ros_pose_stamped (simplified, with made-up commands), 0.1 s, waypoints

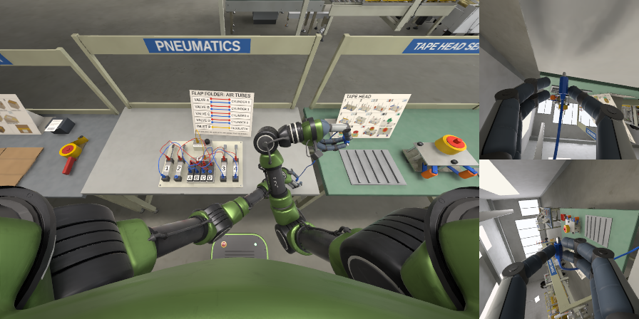R 396 -317 544, 0 -95 -30, -1 30 -95, 7, tips 0 -13 145, 12 12 146, -12 11 146. L 459 -333 78, 4 -79 -61, 99 9 -5, 27, tips 0 22 145, 12 -22 146, -12 -21 147. Base. Head 0 60. Camera 100 -1 937, 50 0 -87, 0 -100 0
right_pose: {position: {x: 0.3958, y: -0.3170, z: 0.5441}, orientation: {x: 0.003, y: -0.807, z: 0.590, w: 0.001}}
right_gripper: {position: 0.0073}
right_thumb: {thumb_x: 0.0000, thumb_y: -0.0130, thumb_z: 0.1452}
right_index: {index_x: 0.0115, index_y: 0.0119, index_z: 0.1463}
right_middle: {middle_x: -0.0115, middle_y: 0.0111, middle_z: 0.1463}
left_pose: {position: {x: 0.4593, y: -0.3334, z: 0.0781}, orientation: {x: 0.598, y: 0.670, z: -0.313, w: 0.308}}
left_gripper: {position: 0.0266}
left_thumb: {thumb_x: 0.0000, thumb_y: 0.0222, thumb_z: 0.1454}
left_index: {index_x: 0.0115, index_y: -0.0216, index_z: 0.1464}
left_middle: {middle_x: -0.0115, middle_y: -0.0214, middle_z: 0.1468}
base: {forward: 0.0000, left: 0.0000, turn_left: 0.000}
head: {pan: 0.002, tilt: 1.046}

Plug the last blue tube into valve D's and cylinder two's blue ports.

right_pose: {position: {x: 0.3958, y: -0.3170, z: 0.5434}, orientation: {x: 0.003, y: -0.807, z: 0.590, w: 0.001}}
right_gripper: {position: 0.0000}
right_thumb: {thumb_x: 0.0000, thumb_y: 0.0024, thumb_z: 0.1389}
right_index: {index_x: 0.0115, index_y: -0.0004, index_z: 0.1412}
right_middle: {middle_x: -0.0115, middle_y: -0.0030, middle_z: 0.1402}
left_pose: {position: {x: 0.4613, y: -0.3321, z: 0.0792}, orientation: {x: 0.598, y: 0.670, z: -0.313, w: 0.308}}
left_gripper: {position: 0.0269}
left_index: {index_x: 0.0115, index_y: -0.0215, index_z: 0.1466}
left_middle: {middle_x: -0.0115, middle_y: -0.0219, middle_z: 0.1467}
base: {forward: -0.0007, left: 0.0000, turn_left: 0.000}
head: {pan: 0.005, tilt: 1.046}
